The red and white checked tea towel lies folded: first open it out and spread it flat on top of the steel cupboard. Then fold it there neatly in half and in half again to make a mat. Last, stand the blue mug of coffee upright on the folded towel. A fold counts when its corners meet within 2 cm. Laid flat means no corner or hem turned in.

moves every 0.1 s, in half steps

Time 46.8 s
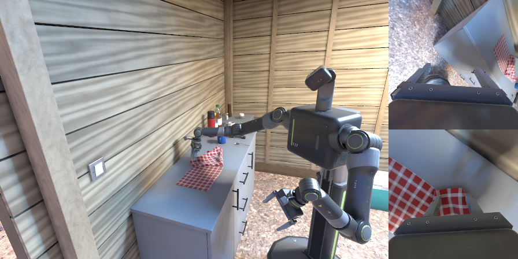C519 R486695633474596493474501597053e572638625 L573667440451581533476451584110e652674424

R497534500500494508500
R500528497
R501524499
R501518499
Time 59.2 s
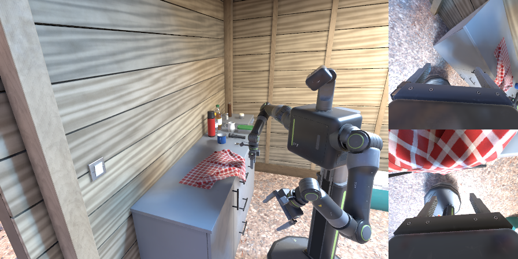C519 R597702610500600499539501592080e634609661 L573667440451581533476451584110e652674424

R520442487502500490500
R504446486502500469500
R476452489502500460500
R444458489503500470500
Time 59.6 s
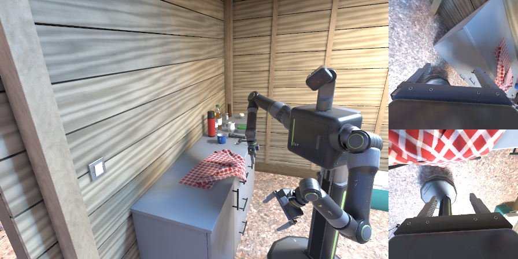C519 R597690608518598502539492592080e609587657 L573668440451581533476451584110e652674424

R426464483500500482500
R418468477
R399472472497498497500
R387478465495498507500
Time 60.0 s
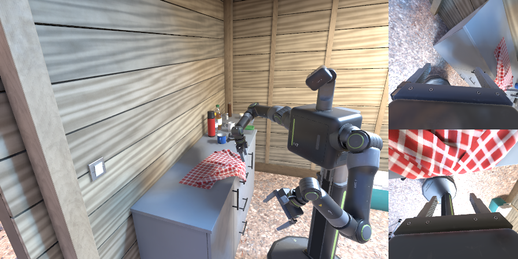C519 R578683604526596501538489592080e610614657 L574667440451581533476451584110e652674424

R383486457493498517500
R386494452492500526500
R389500449488500532500
R392504446487500533500
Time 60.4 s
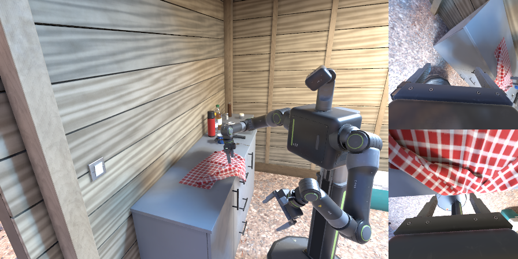C519 R555681595513599495538500593080e600636646 L573667440451581533476451584110e652674424

R393508441490500531500
R393510438492500526500
R393510435492500524500
R394510437495500515500
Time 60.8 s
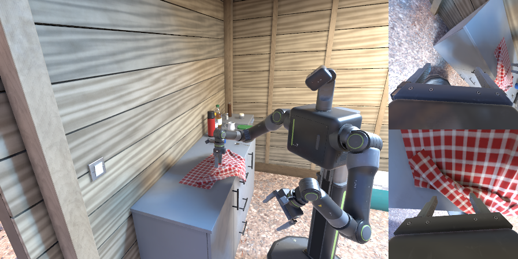C519 R528683581491599486536516592080e589652628 L573667440451581533476451584110e652674424

R398510438
R411508446507500499500
R427506455518500490500
R444504465521500484500
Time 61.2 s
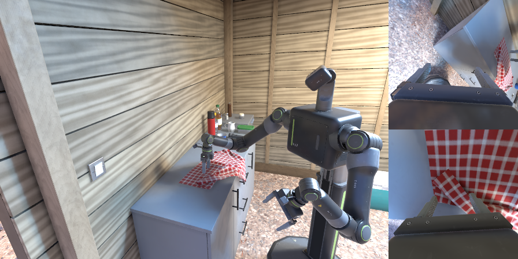C519 R507685569493599491536511593080e573657603 L573667440451581533476451584110e652674424

R458504471518500487500
R476502479512500492500
hold
hold
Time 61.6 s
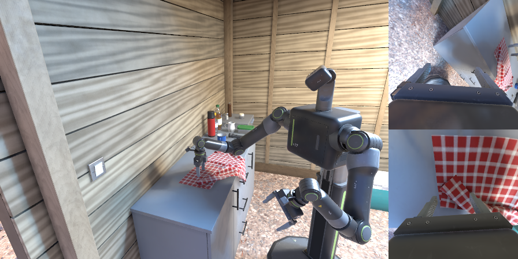C519 R500686565500600500536500593080e565654591 L573667440451581534476451584110e652674424

R503500500
hold
hold
hold
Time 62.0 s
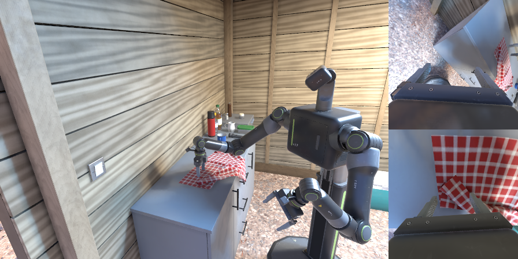C519 R500686565500600500536500593080e565655590 L573667440451581533476451584110e652674424

R501510499494488505495
R500522500490476509500
R500524503492470510500
R500522500500468508500
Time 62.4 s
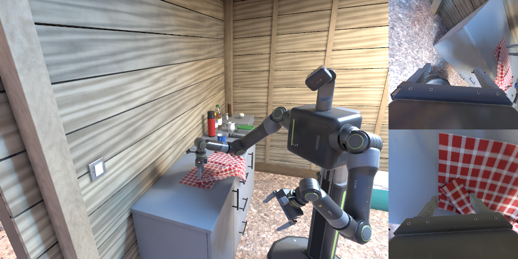C519 R500690565495600494522507597080e568657593 L573667440451581534476451584110e652674424

R500520497504468504500
R500520497507466502500
R500522500507468499500
R501524499507470493500
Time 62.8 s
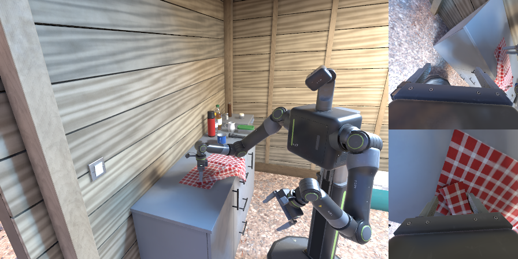C519 R499695565495600497496503600075e569658591 L573667440451581533476451584110e652674424

R501528499506478492500
R501530499503488494500
R503528500
R503522500500498500500
